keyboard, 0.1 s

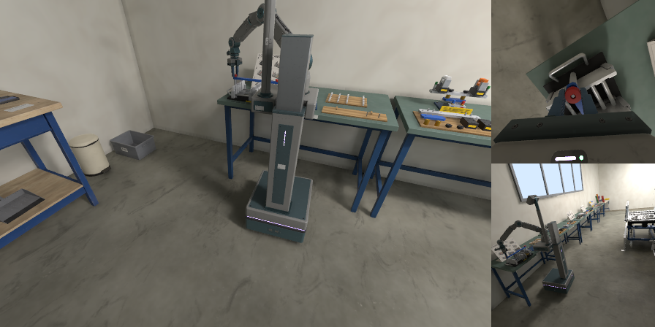R -82 406 1820, 0 100 0, 75 0 66, 28. Base. Camera 569, 0 57 82, 100 0 0

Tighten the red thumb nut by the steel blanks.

> e13 x28
